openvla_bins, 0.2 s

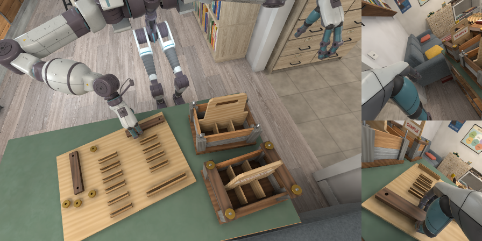R -222 41 866, 8 49 87, 43 77 -47, 31, tips 22 32 153, 34 83 155, 9 83 154. L 512 -303 684, 8 50 86, -34 -80 49, 119, tips 21 14 152, 30 -130 154, 6 -130 154. Camera 1523, -7 -50 -86

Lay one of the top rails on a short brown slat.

127 123 120 128 128 128 32 129 137 124 127 123 126 128 124 126 128 128 128 128 128 128 255 128 128 128 128 128 128 128 128 128
